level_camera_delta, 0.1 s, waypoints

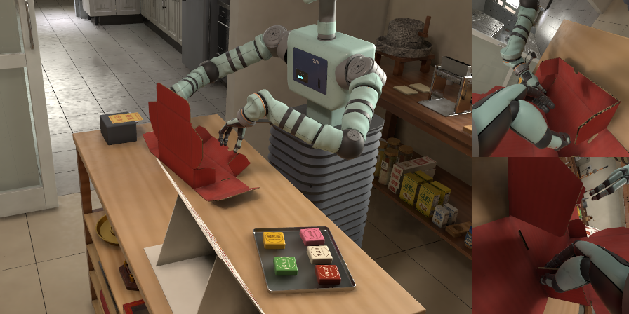R -181 857 1699, -36 90 -26, 58 -1 -82, 0, tips 12 34 104, 18 43 106, 4 44 104. L 16 765 1568, -22 96 -15, 61 1 -79, 46, tips 13 -9 104, 17 -66 105, 3 -69 105. Base. Camera 877, 2 46 89, 100 -5 0

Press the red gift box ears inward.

R500503500501500499500t508534479i498477485m500492496 L520501488497505503490t501491499i500506500m500504500 B500500500
